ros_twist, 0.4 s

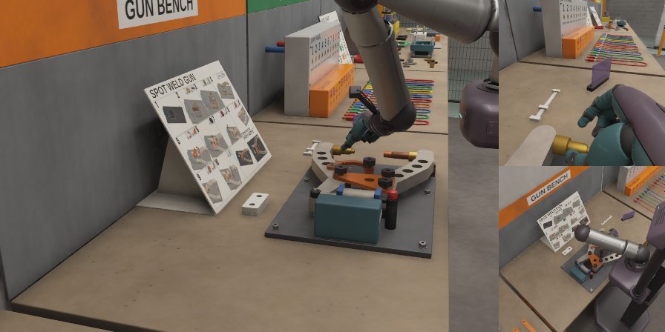R 415 -189 75, 62 -24 -75, -7 -96 26, 18, tips 15 24 124, 15 71 125, 7 43 74, -10 40 65, -22 39 59. Base. Camera 192 1223 487, 31 -89 -32, -95 -32 -1

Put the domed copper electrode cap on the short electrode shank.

twist: {linear: {x: 0.005, y: -0.003, z: 0.036}, angular: {x: 0.01, y: 0.01, z: 0.10}}
gripper: {position: 0.020}
thumb: {thumb_x: 0.000, thumb_y: 0.000, thumb_z: 0.000}
index: {index_x: 0.000, index_y: 0.004, index_z: 0.000}
middle: {middle_x: 0.000, middle_y: 0.000, middle_z: 0.000}
ring: {ring_x: 0.000, ring_y: 0.000, ring_z: 0.004}
little: {little_x: 0.000, little_y: 0.000, little_z: 0.000}
cmd_vel: {linear: {x: 0.000, y: 0.000}, angular: {z: 0.000}}
